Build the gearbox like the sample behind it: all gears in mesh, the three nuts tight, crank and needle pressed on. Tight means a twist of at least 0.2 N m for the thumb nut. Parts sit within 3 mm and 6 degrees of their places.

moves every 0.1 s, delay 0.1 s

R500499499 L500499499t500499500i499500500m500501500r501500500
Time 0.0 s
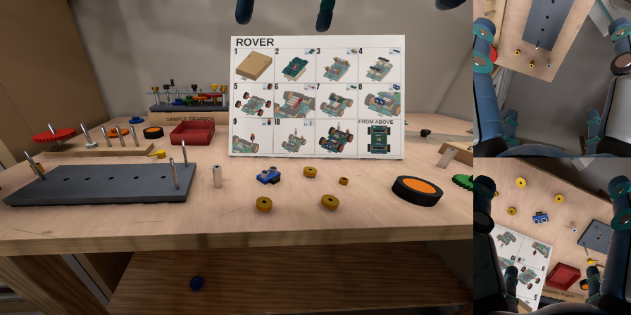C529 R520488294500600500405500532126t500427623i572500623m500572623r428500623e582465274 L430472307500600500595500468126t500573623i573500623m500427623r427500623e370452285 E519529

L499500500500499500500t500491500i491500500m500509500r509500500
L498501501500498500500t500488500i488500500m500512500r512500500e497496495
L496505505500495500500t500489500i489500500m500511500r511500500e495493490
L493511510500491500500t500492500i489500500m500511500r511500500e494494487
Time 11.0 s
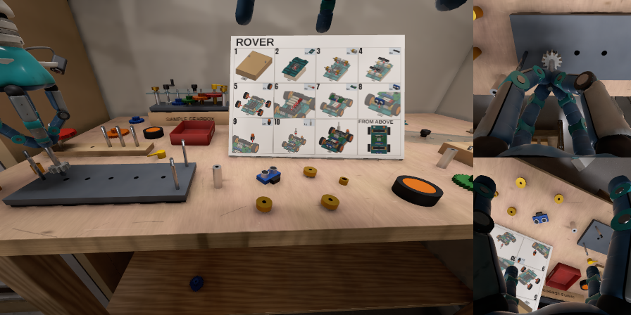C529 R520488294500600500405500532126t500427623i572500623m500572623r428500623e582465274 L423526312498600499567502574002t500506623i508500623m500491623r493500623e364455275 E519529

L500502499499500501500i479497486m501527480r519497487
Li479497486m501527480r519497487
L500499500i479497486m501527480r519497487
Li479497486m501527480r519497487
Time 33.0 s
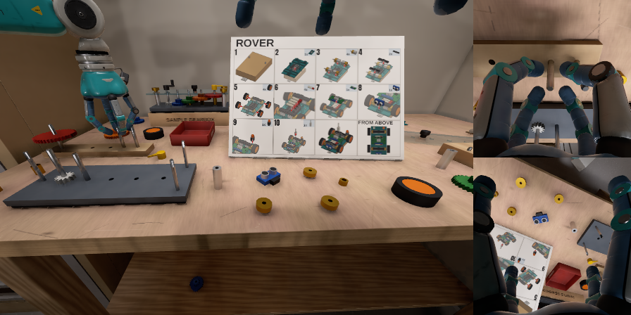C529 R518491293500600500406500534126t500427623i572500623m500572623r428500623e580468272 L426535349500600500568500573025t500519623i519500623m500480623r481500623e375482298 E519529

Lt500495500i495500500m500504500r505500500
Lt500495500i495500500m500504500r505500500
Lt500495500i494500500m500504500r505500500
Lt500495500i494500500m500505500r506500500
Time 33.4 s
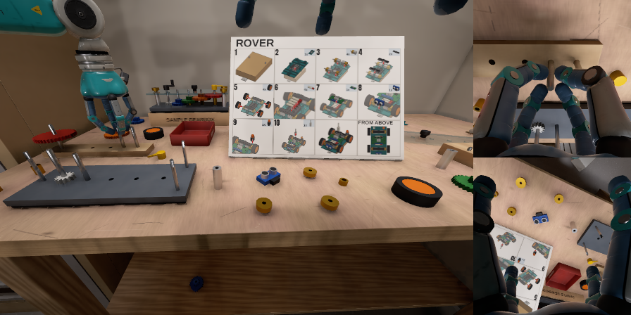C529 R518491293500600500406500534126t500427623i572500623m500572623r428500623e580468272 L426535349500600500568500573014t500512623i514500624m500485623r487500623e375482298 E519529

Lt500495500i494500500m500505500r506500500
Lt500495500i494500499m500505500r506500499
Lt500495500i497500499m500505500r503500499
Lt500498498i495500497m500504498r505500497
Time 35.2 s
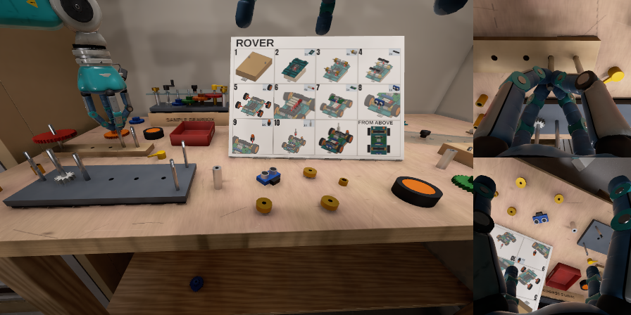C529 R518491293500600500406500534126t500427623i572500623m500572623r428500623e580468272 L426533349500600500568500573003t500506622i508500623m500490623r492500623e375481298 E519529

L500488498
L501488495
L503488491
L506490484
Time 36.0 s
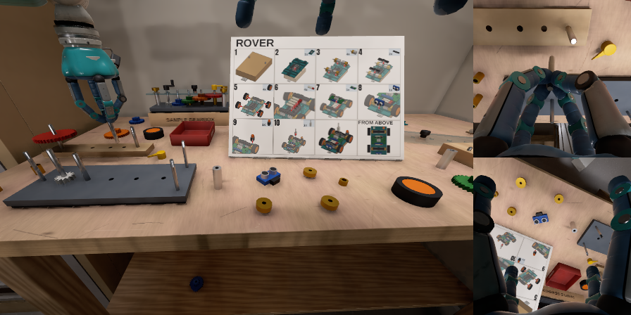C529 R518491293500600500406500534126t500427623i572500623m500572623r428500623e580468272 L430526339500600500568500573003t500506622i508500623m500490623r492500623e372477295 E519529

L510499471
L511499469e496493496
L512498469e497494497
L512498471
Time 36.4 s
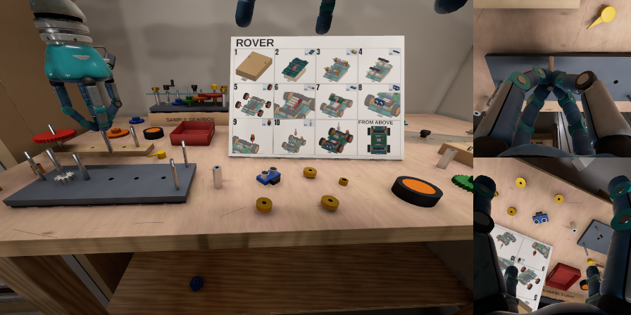C529 R520489294500600500405500532126t500427623i572500623m500572623r428500623e582466274 L436524326500600500567500574003t500506622i508500623m500490623r492500623e373472292 E519529

L511499475
L509501480
L507501485
L504503490
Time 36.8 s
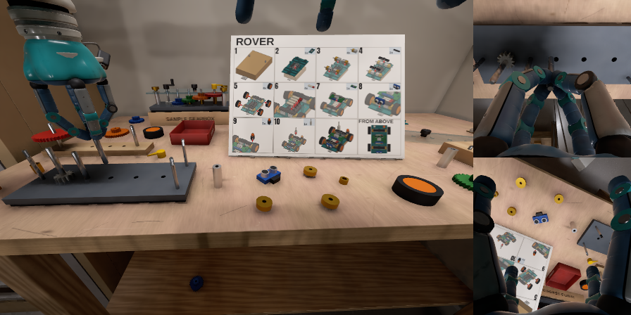C529 R520488294500600500405500532126t500427623i572500623m500572623r428500623e582465274 L441524315500600500567500575003t500506622i508500623m500490623r492500623e373472292 E519529

L502505495
L501506498
L501504499
L500502499
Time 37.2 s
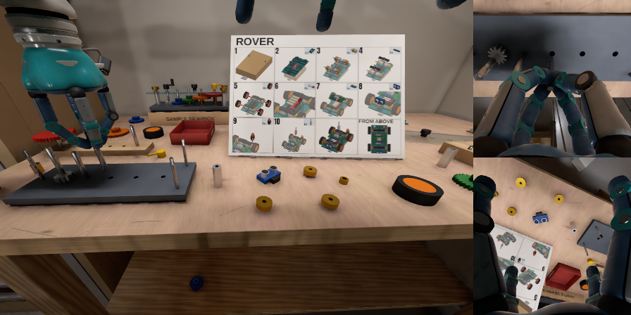C529 R520488294500600500405500532126t500427623i572500623m500572623r428500623e582465274 L443526313500600500567500574003t500506622i508500623m500490623r492500623e373474292 E519529

hold
hold
hold
L500499500
hold
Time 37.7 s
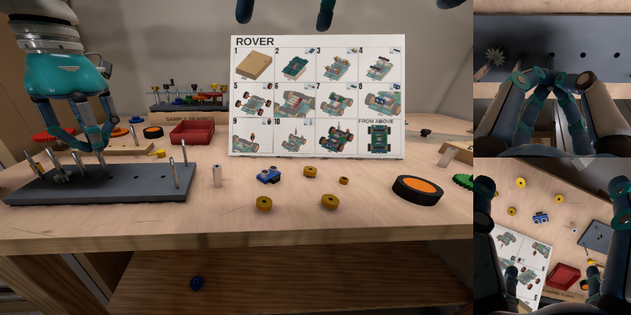C529 R520488294500600500405500532126t500427623i572500623m500572623r428500623e582465274 L443527313500600500567500575003t500506622i508500623m500490623r492500623e373474292 E519529

L501500500
L501501500
L500501500
hold
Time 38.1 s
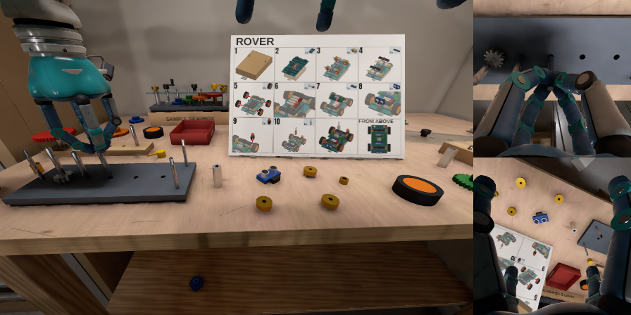C529 R520488294500600500405500532126t500427623i572500623m500572623r428500623e582465274 L443528313500600500567500575003t500506622i508500623m500490623r492500623e373475293 E519529

L500500499
L500501499
hold
L499500500
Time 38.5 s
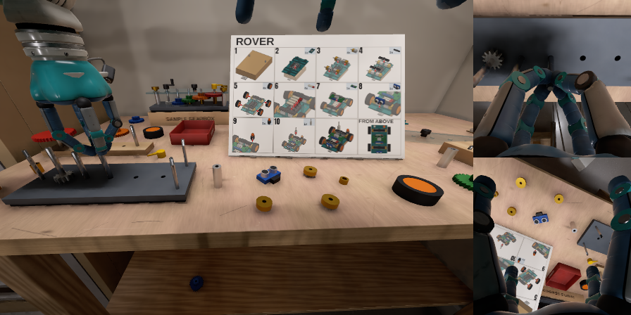C529 R520488294500600500405500532126t500427623i572500623m500572623r428500623e582465274 L443529313500600500567500575003t500506622i508500623m500490623r492500623e374475293 E519529

L500501500
L500501499
L500501499
L500501499
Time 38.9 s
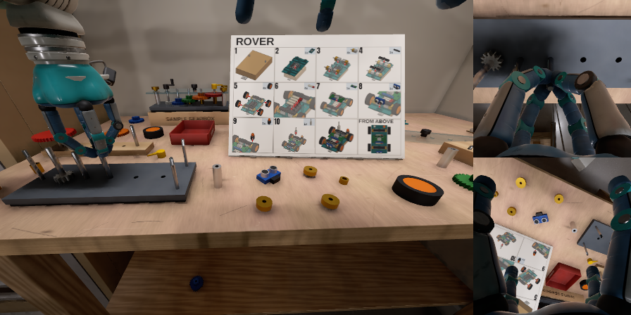C529 R520488294500600500405500532126t500427623i572500623m500572623r428500623e582465274 L443530313500600500567500574003t500506622i508500623m500490623r492500623e374476293 E519529

L500502499
L499502500i483499490r517499489
L500501500
L500501499
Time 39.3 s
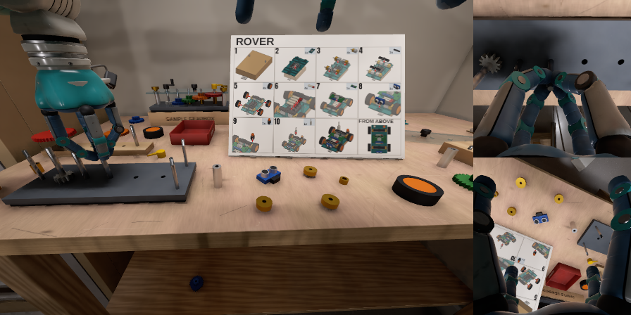C529 R520488294500600500405500532126t500427623i572500623m500572623r428500623e582465274 L443532313500600500567500575003t500506622i508500623m500490623r492500623e374477293 E519529

hold
L500500499
hold
L500500499499500500500
hold
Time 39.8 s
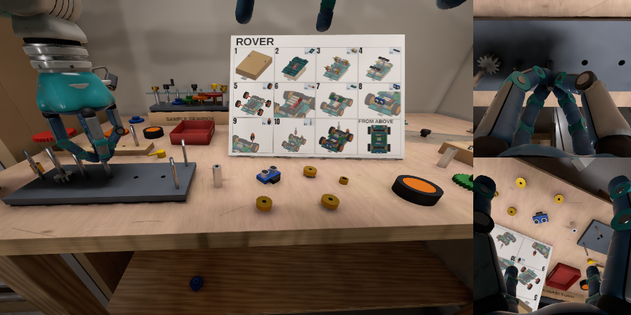C529 R520488294500600500405500532126t500427623i572500623m500572623r428500623e582465274 L443532313500600500567500575003t500506622i508500623m500490623r493500623e374477293 E519529

hold
Lt500496497i491499495m500509495r509499495
Lt500501500i499500500m500501500r501500500
Lt500502500i501500500m500499500r499500500
Lt500503500i503500500m500497500r498500500
Lt500503500i504500499m500496499r497500499
Lt500508500i509500499m500492499r491500499
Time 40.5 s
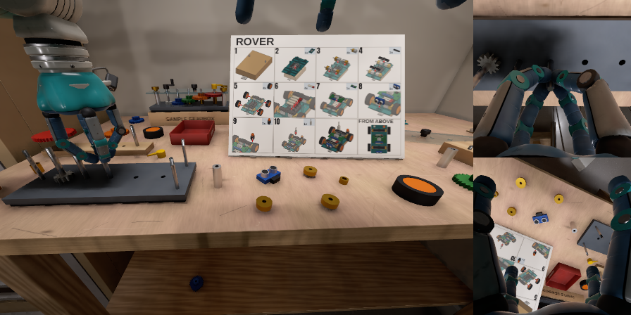C529 R520488294500600500405500532126t500427623i572500623m500572623r428500623e582465274 L443533313500600499567501575007t500508622i510500624m500488623r491500624e374477293 E519529

Lt500511501i511500500m500491501r489500500
Li508500500m500494501
hold
hold
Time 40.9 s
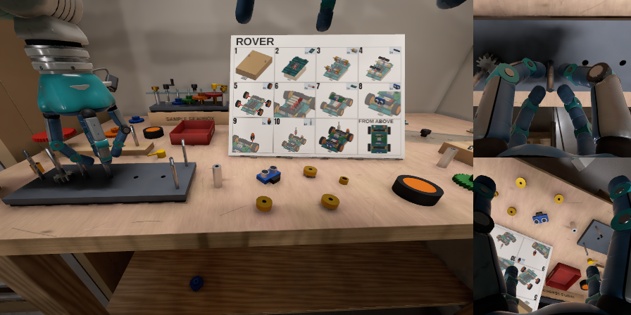C529 R520488294500600500405500532126t500427623i572500623m500572623r428500623e582465274 L443533313500600499567501575026t500519623i519500623m500480623r481500623e374478293 E519529

hold
hold
L500495499
L499491499
L499486500
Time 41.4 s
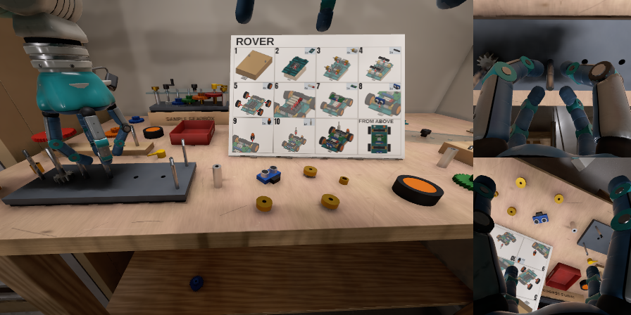C529 R520488294500600500405500532126t500427623i572500623m500572623r428500623e582465274 L443532313500600499567501574028t500520623i521500623m500479623r479500623e374477293 E519529

L499482500
L500481500
L500484499
L500490499
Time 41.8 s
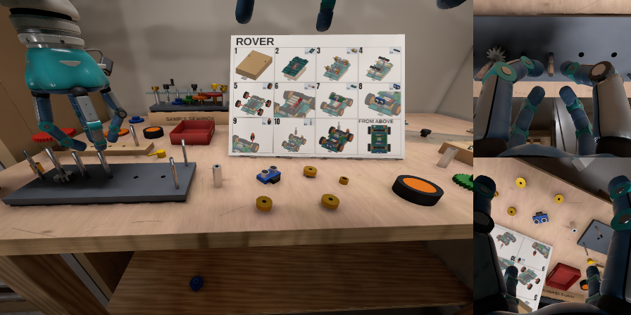C529 R520488294500600500405500532126t500427623i572500623m500572623r428500623e582465274 L443525313500600499567501574028t500520623i521500623m500479623r479500623e374474293 E519529

hold
hold
hold
L499498502
L499497505
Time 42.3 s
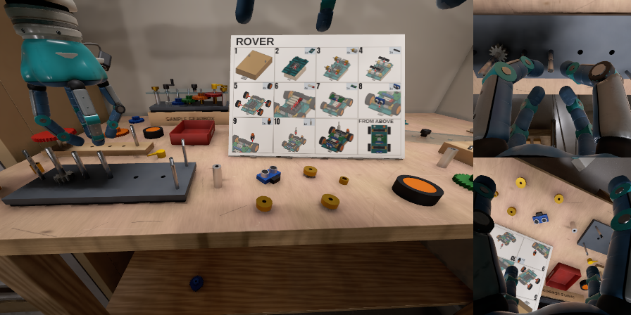C529 R520488294500600500405500532126t500427623i572500623m500572623r428500623e582465274 L443524313500600499567501574028t500520623i521500623m500479623r479500623e374473293 E519529

L497497512
L496498519
L494499525
L493498528501500500500
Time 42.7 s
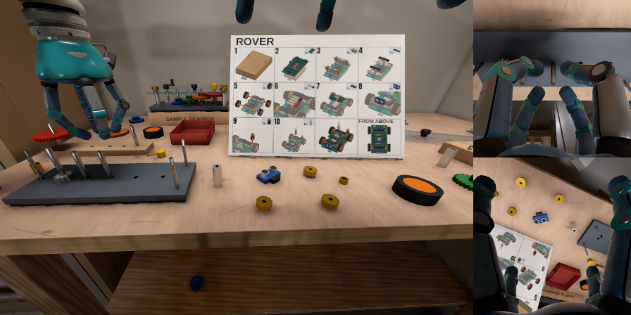C529 R520488294500600500405500532126t500427623i572500623m500572623r428500623e582465274 L441524320500600499567501574028t500520623i521500623m500479623r479500623e374473293 E519529

L493498530
L494498532
L495498533
L495498533
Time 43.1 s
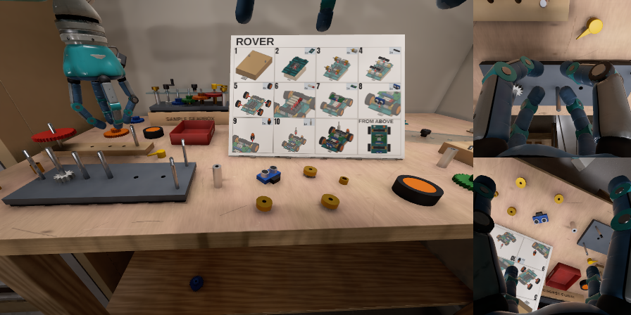C529 R520488294500600500405500532126t500427623i572500623m500572623r428500623e582465274 L439523334500600499567501575028t500520623i521500623m500479623r479500623e377475296 E519529

L495498531
L495499527
L496501519
L498504512
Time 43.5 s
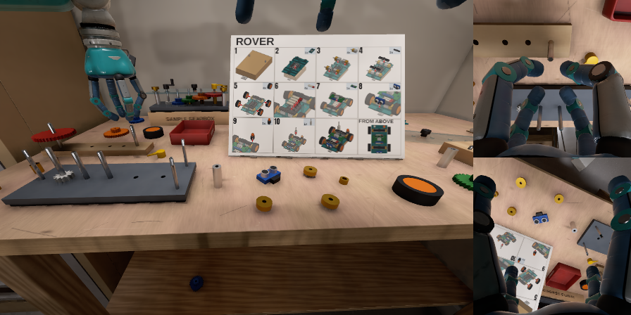C529 R520488294500600500405500532126t500427623i572500623m500572623r428500623e582465274 L436524347500600499567501575028t500520623i521500623m500479623r479500623e381477300 E519529

L500506506
L500505501501500500500
L500503499
L499501498
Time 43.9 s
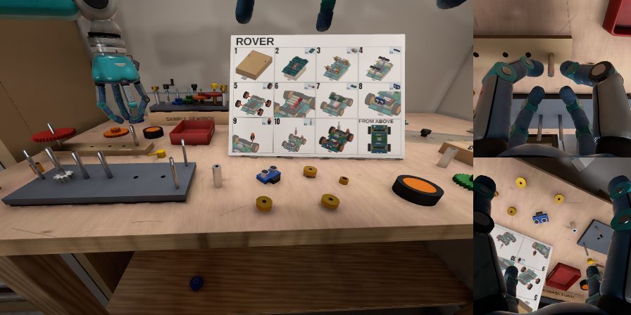C529 R520488294500600500405500532126t500427623i572500623m500572623r428500623e582465274 L436527349500600500567500574028t500520623i521500623m500479623r479500623e382479301 E519529

hold
L500499499
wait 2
L500499499
L500501499
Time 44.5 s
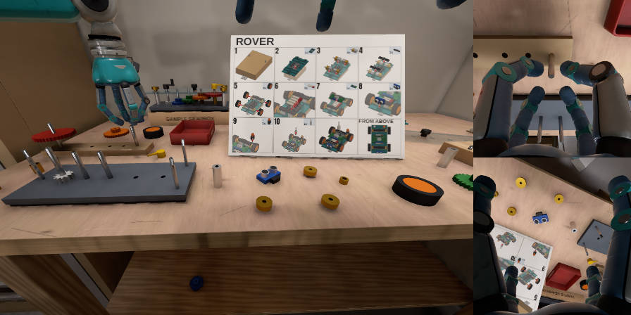C529 R520488294500600500405500532126t500427623i572500623m500572623r428500623e582465274 L436527349500600500567500574028t500520623i521500623m500479623r479500623e382479301 E519529

L501504499
L501506499
L500507499
L500507499
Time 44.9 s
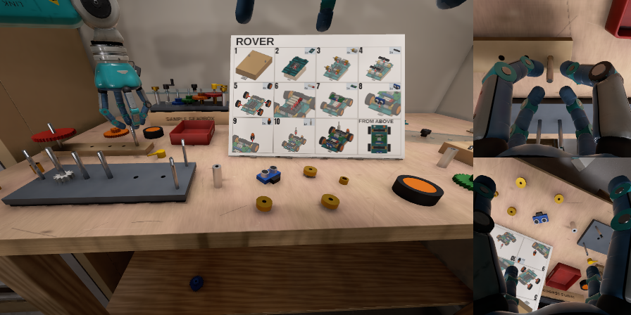C529 R520488294500600500405500532126t500427623i572500623m500572623r428500623e582465274 L437530349500600500567500574028t500520623i521500623m500479623r479500623e382480301 E519529

L500504500
L500502500
hold
hold
